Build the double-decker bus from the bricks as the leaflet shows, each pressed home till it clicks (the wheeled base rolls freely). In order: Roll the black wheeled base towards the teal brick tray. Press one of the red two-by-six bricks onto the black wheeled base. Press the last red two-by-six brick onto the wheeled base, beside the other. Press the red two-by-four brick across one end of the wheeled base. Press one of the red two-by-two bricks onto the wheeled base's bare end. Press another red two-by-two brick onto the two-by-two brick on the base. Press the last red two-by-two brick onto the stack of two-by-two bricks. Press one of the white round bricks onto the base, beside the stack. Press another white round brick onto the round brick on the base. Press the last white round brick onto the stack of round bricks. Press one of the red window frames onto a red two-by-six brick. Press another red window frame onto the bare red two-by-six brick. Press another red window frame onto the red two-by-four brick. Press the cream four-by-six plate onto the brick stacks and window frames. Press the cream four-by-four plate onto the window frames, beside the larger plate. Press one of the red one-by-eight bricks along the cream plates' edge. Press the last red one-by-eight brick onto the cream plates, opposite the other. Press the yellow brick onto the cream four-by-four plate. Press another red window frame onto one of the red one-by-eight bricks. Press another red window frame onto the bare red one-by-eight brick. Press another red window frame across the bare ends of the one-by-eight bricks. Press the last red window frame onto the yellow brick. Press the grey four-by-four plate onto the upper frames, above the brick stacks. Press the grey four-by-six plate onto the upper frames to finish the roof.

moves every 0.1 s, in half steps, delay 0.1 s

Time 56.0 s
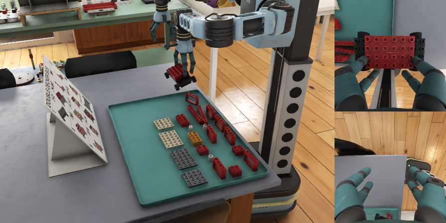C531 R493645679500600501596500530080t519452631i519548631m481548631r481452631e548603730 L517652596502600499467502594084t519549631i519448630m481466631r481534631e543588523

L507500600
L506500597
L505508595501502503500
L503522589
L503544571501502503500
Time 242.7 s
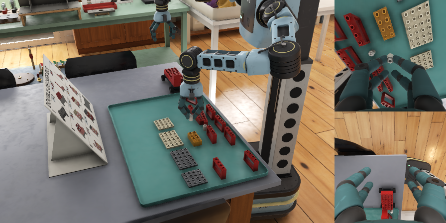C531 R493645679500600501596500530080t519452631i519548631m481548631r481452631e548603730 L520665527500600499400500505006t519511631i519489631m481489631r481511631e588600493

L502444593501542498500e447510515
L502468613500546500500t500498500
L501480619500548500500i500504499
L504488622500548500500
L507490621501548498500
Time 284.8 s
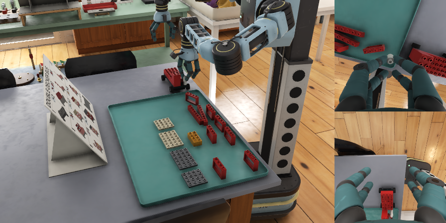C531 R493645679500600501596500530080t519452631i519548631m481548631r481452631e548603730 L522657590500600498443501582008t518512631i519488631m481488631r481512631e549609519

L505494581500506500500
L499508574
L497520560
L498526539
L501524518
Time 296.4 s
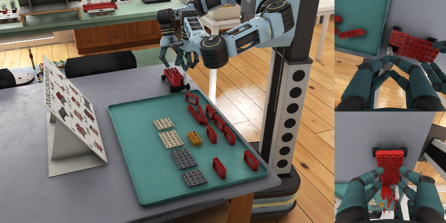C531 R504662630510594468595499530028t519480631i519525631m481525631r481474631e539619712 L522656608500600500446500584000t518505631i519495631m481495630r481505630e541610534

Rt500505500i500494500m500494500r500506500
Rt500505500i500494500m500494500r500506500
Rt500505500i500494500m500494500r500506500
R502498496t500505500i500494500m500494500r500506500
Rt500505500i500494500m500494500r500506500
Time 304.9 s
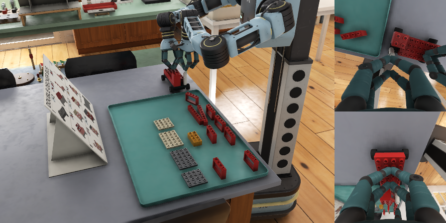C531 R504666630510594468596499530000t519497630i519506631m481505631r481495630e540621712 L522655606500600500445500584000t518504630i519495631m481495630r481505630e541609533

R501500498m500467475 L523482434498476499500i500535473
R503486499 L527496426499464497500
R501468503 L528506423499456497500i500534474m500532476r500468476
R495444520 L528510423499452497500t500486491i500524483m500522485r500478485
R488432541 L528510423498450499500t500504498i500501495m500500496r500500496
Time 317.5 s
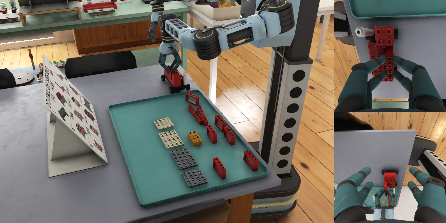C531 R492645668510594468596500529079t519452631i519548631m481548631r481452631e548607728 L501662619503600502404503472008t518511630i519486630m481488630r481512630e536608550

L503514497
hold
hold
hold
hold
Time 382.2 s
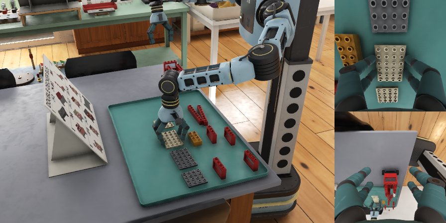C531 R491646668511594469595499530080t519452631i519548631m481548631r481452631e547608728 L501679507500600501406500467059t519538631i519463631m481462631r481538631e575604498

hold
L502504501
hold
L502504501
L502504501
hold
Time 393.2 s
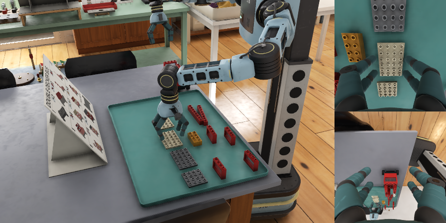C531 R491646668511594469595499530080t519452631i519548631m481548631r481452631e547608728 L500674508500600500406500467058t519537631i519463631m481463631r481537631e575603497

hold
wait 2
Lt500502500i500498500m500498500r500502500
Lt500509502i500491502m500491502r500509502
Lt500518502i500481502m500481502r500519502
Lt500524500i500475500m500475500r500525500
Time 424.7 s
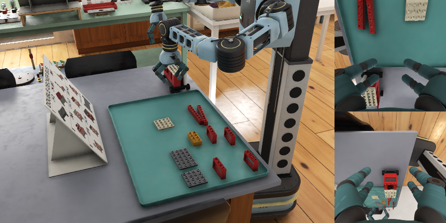C531 R491646668511594469595499530080t519452631i519548631m481548631r481452631e547608728 L501655570500600501406500467047t519532616i519468616m481468616r481532616e552604514

L473512376
L475514377498496499500
L476522379
L478532385498498499500
L481548406
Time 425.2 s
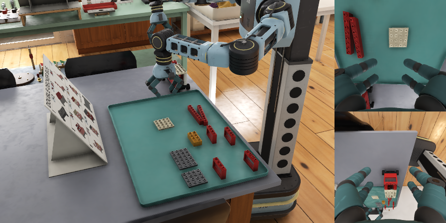C531 R491646668511594469595499530080t519452631i519548631m481548631r481452631e547608728 L495658546501600501406501465047t519532616i519468616m481468616r481532616e561603506

L489562438500498500500
L494564469
L499556488499498502500
L502540496
hold
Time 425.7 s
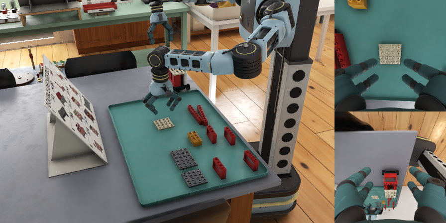C531 R491646668511594469595499530080t519452631i519548631m481548631r481452631e547608728 L493669535501600501407502464047t519532616i519468616m481468616r481532616e563606505

hold
hold
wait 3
L501498503
hold
hold
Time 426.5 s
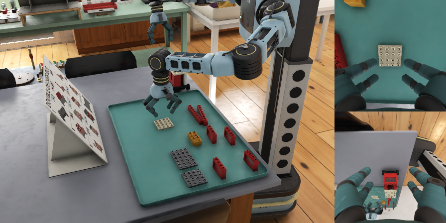C531 R491646668511594469595499530080t519452631i519548631m481548631r481452631e547608728 L493671535501600501407501464047t519532616i519468616m481468616r481532616e563607505

hold
hold
L502514501
L502530501
L504542500
L504544500
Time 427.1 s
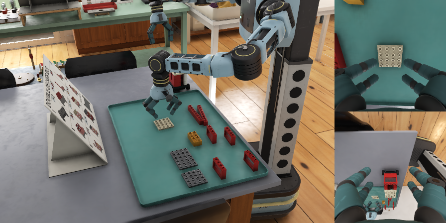C531 R491646668511594469595499530080t519452631i519548631m481548631r481452631e547608728 L493674535501600501407501464047t519532616i519468616m481468616r481532616e563607505

L504538500
L503530499
L503518499
hold
hold
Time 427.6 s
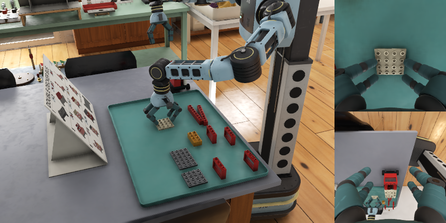C531 R491646668511594469595499530080t519452631i519548631m481548631r481452631e547608728 L493681535501600501407501464047t519532616i519468616m481468616r481532616e563610506

hold
hold
L503502499
L501506498
L501508498
L501510498
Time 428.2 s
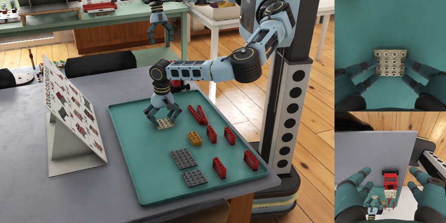C531 R491646668511594469595499530080t519452631i519548631m481548631r481452631e547608728 L493681535501600501407501464047t519532616i519468616m481468616r481532616e563610506

L503508499
L503508499
hold
Li500499500
hold
hold
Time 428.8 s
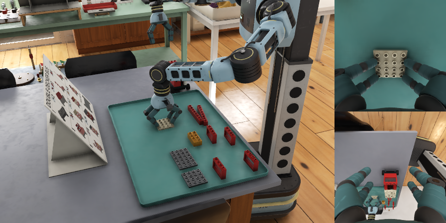C531 R491646668511594469595499530080t519452631i519548631m481548631r481452631e547608728 L493682535501600501407501464047t519532616i519468615m481468615r481532615e563611506

Lt500498499i500503499m500503499r500497499
Lt500496499i500506498m500506498r500494498
hold
Lt500496498i500506498m500506498r500494498
Lr500494498
Lt500496498i500506498m500505498r500495498
Lm500506498r500494498
Lt500496499i500507498m500507498r500493498
Li500508497m500508497r500492497
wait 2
L502500501
L502494501
L502486501
L503478499
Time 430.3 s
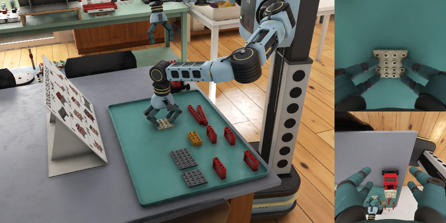C531 R491646668511594469595499530080t519452631i519548631m481548631r481452631e547608728 L493682535501600501407501464041t519529614i519471614m481471614r481529614e563611506

L503474499
L503476499
L502482501
hold
hold
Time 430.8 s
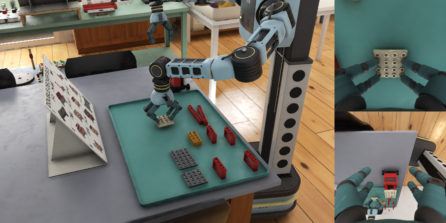C531 R491646668511594469595499530080t519452631i519548631m481548631r481452631e547608728 L493678535501600501407501464041t519529614i519471614m481471613r481529614e563609506

hold
hold
L501478498
L501452498
L501416498
L501392503
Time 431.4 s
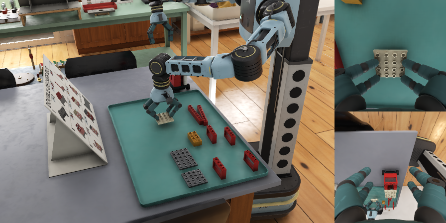C531 R491646668511594469595499530080t519452631i519548631m481548631r481452631e547608728 L493674535500600501407501464041t519529614i519471614m481471613r481529614e563608505

L506384525
L509392552e483464503
L511420586
L511448612501502498500
L513474631
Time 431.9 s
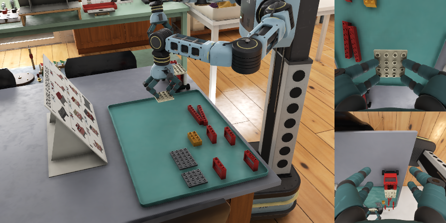C531 R491646668511594469595499530080t519452631i519548631m481548631r481452631e547608728 L494654543500600501407500464041t519529614i519472614m481472613r481529614e562601504

L515486636
L514492638500502500500
L513492637
L512490639500504500500
L514488640
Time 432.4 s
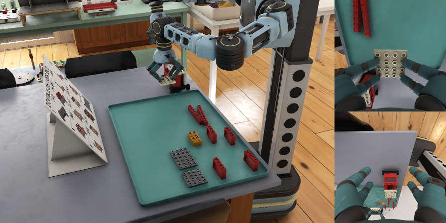C531 R491646668511594469595499530080t519452631i519548631m481548631r481452631e547608728 L496651571501600500406501465041t519529614i519472614m481472613r481529614e551602514

L514490638
L518494635
L519496634502502501500
L519494634
L515492636502504501500
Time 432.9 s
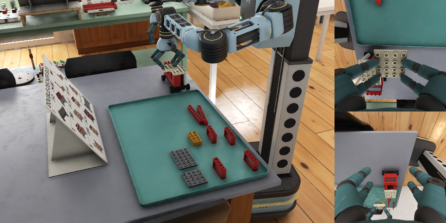C531 R491646668511594469595499530080t519452631i519548631m481548631r481452631e547608728 L499650599501600500406501467041t519529614i519472614m481472613r481529614e540603532

L514490638
L515496636
L516504630
L515522608
L511538582
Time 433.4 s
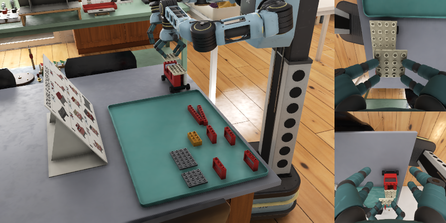C531 R491646669511594469595499530080t519452631i519548631m481548631r481452631e547608728 L501649626501600500405501468041t519529614i519472614m481472613r481529614e534602554

L507546547
L504544520
L503532503
hold
hold
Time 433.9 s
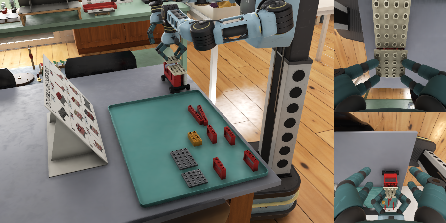C531 R491646668511594469595499530080t519452631i519548631m481548631r481452631e547608728 L502657634501600500405501468041t519529614i519472614m481472613r481529614e534605564

hold
Lt500495498
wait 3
L502500495
hold
hold
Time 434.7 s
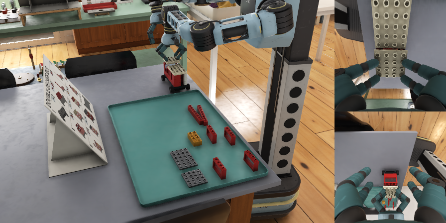C531 R491646669511594469595499530080t519452631i519548631m481548631r481452631e547608728 L502658634501600501405501468041t519529614i519472614m481472613r481529614e534605564

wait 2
L502502501500502500500
L504504502499502502500
L504508502
L504508502
L503508499
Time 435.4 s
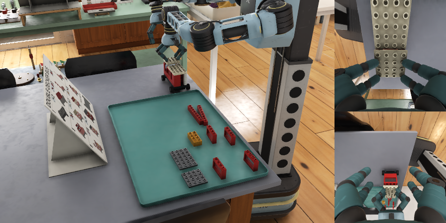C531 R491646669511594469595499530080t519452631i519548631m481548631r481452631e547608728 L502658634500600500405500469041t519529614i519472614m481472613r481529614e534606564

hold
L501502498
hold
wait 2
L503500499
L503504499
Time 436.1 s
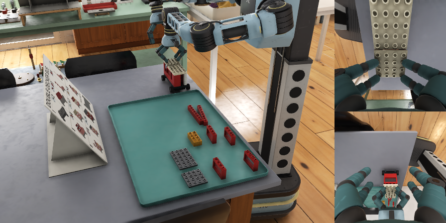C531 R491646669511594469595499530080t519452631i519548631m481548631r481452631e547608728 L502660634500600500405500469041t519529614i519472614m481472613r481529614e535606564

L503508497
L503508497
L503510497
hold
hold
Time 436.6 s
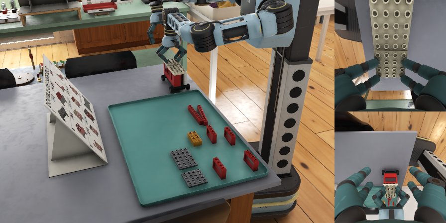C531 R491646669511594469595499530080t519452631i519548631m481548631r481452631e547608728 L502660634500600500405500469041t519529614i519472613m481472613r481529614e535606564

L501506498
hold
hold
hold
hold
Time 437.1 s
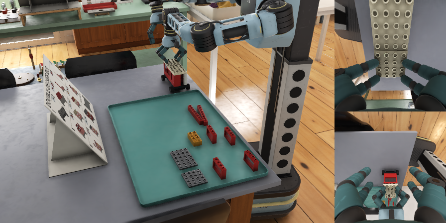C531 R491646669511594469595499530080t519452631i519548631m481548631r481452631e547608728 L502660635500600500405500469041t519529613i519472613m481472613r481529613e535607564

L503508497
L503512497
L502516496
L501518498
L501518498
L501516498
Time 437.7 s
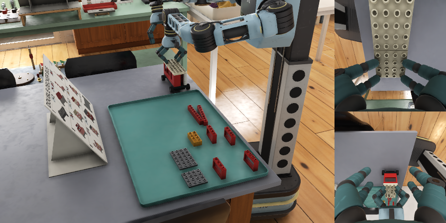C531 R491646668511594469595499530080t519452631i519548631m481548631r481452631e547608728 L502661634500600500405500469041t519529613i519472613m481472613r481529613e535607564

L502516496
L502518496
L502520496
hold
hold
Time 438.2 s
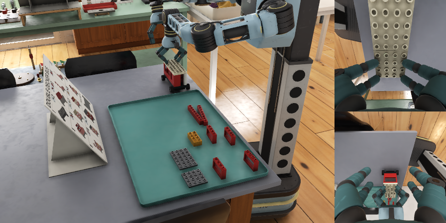C531 R491645669511594469595499530080t519452631i519548631m481548631r481452631e547608728 L502661635499600501405500469041t519529613i519472613m481472613r481529613e535607564

L502522496
hold
hold
L501504498
L503506497
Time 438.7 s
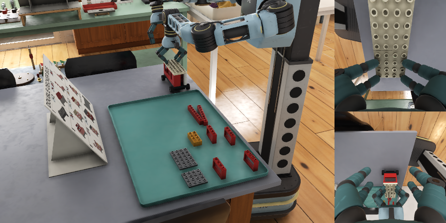C531 R491646669511594469595499530080t519452631i519548631m481548631r481452631e547608728 L502661635499600500405500469041t519529613i519472613m481472613r481529613e535607564

L503502497
L503498497t500496500i500506499m500506499r500494499
Lt500499500i500502500m500502500r500498500
L503496497t500502501i500498501m500498501r500502501
L503494499t500503502i500497502m500497502r500503502
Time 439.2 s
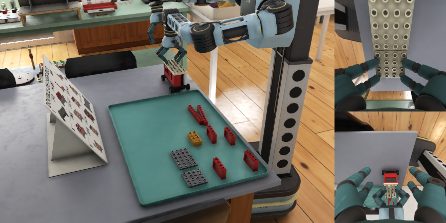C531 R491646669511594469595499530080t519452631i519548631m481548631r481452631e547608728 L502661634500600500405500469041t519529614i519471613m481471613r481529613e535607564

L503492499
hold
hold
hold
hold
L502480496
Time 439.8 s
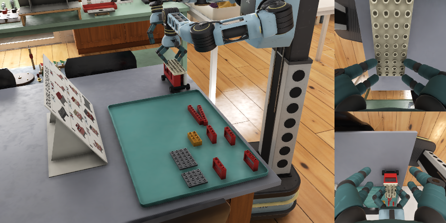C531 R491646669511594469595499530080t519452631i519548631m481548631r481452631e547608728 L502660635500600500405500469047t519532616i519469615m481469615r481532615e535606564

L503460493
L508444468
L516444439500498500500
L523462410501496498500
L528484390501494498500
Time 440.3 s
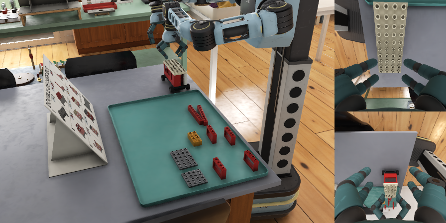C531 R491646669511594469595499530080t519452631i519548631m481548631r481452631e547608728 L503652629499600500405500469047t519532616i519469615m481469615r481532615e534604560

L531504378499492497500
L530512375499492497500
L531512373499492497500
L533512374499492497500
L535512375499492497500
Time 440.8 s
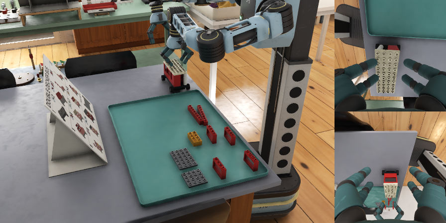C531 R491646669511594469595499530080t519452631i519548631m481548631r481452631e547608728 L509652606500600501407500464047t519532616i519469615m481469615r481532615e538605537

L536512376499490497500
L536514376499490497500
L534514377499490497500
L533516379499492497500
L530520384497492497500
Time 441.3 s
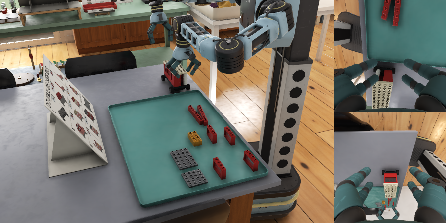C531 R491646668511594469595499530080t519452631i519548631m481548631r481452631e547608728 L515655581500600502409501458047t519532616i519469615m481469615r481532615e551606515

L527530400
L522540422498494499500
L515544452
L509542475
L504528491
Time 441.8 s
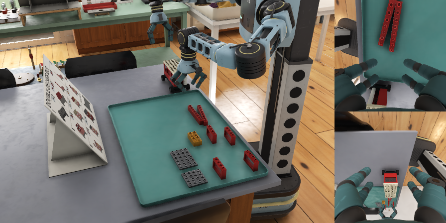C531 R491646668511594469595499530080t519452631i519548631m481548631r481452631e547608728 L519662564501600501411501454047t519532616i519469615m481469615r481532615e566605503

hold
hold
hold
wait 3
L501500503
hold
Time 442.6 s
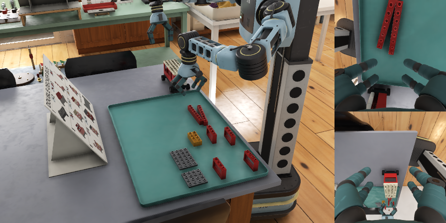C531 R491646668511594469595499530080t519452631i519548631m481548631r481452631e547608728 L520665564501600501411501454047t519532616i519469615m481469615r481532615e567606502

hold
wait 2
Lt500502502i500498502m500498502r500502502
Lt500509509i500490509m500490509r500510509
Lt500521514i500478515m500478515r500522515
Lt500528513i500470514m500470514r500529514
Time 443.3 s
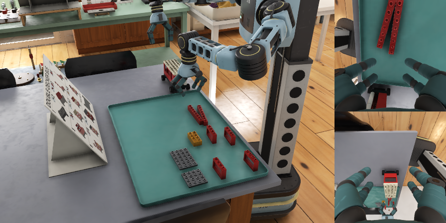C531 R491646668511594469595499530080t519452631i519548631m481548631r481452631e547608728 L519665564501600501411501454058t519538621i519464620m481464620r481537620e566606503

Lt500523507i500474508m500474508r500525508
hold
Lt500506500r500507500
hold
hold
L500504500t500488500i500512500m500512500r500488500
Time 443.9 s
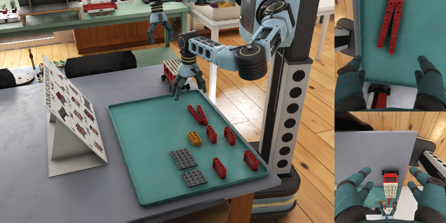C531 R491646668511594469595499530080t519452631i519548631m481548631r481452631e547608728 L519665564501600501411501454112t519566631i519434631m481434631r481566631e566606503

L498510499
L498518499t500489500i500512500m500512500
L498526499t500490499i500511499m500511499r500490499
L498530499t500489500i500511500m500511500r500489500
L496532498t500489500i500511500m500511500r500489500
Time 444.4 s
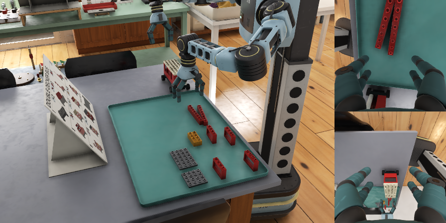C531 R491646668511594469595499530080t519452631i519548631m481548631r481452631e547608728 L519668564501600501411501454085t519550631i519449631m481449631r481552631e566607503

L497528501t500488500i500512500m500512500r500488500
L497524501t500489500i500512500m500512500r500489500
L500518500t500489500i500512500m500512500r500489500
L500514500t500488500i500512500m500512500r500488500
Lt500488500i500512500m500512500r500488500
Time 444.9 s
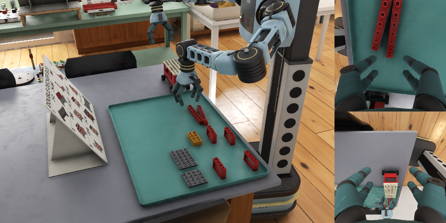C531 R491646668511594469595499530080t519452631i519548631m481548631r481452631e547608728 L518673564501600501411501454051t519533631i519466631m481466631r481536631e566609504

Lt500488500i500512500m500512500r500488500
Lt500494500i500505500m500505500r500489500
Lt500496500i500506500m500506500r500494500
Lt500498499i500503499m500503499r500497499
Lt500494498i500508498m500508498r500494498
